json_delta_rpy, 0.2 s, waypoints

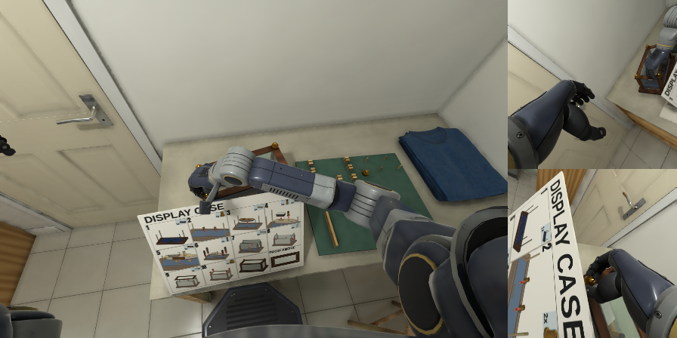R 424 84 972, 0 -1 -100, 57 82 -1, 17, tips 14 30 124, 23 63 125, 6 62 125, -9 40 60, -21 40 55. L 377 412 1259, 18 -11 -98, -85 49 -21, 66, tips 15 -6 125, 21 -87 125, 4 -87 125, -12 -88 122, -27 -89 109. Base. Head -9 56. Camera 103 -9 1577, 54 -8 -83, -15 -99 0

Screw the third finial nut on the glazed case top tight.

{"right": {"position": {"x": -0.6, "y": 3.0, "z": 0.5}, "rotation": {"roll": 0.5, "pitch": 0.1, "yaw": -26.4}, "grip": 0.02, "thumb": {"thumb_x": 3.0, "thumb_y": 14.5, "thumb_z": -4.5}, "index": {"index_x": -0.9, "index_y": -5.8, "index_z": -1.6}, "middle": {"middle_x": 0.1, "middle_y": -7.9, "middle_z": -2.9}, "ring": {"ring_x": -1.0, "ring_y": 1.0, "ring_z": -1.6}, "little": {"little_x": 0.0, "little_y": 0.9, "little_z": -2.0}}, "left": {"position": {"x": -0.1, "y": 0.4, "z": -0.1}, "thumb": {"thumb_x": 0.1, "thumb_y": 0.0, "thumb_z": 0.0}, "index": {"index_x": 0.0, "index_y": 0.2, "index_z": 0.0}, "middle": {"middle_x": 0.0, "middle_y": -0.3, "middle_z": 0.0}, "ring": {"ring_x": 0.3, "ring_y": -0.4, "ring_z": 0.0}, "little": {"little_x": -0.3, "little_y": -1.0, "little_z": -0.3}}, "base": {"forward": 0.0, "left": 0.1, "turn_left": 0.0}}
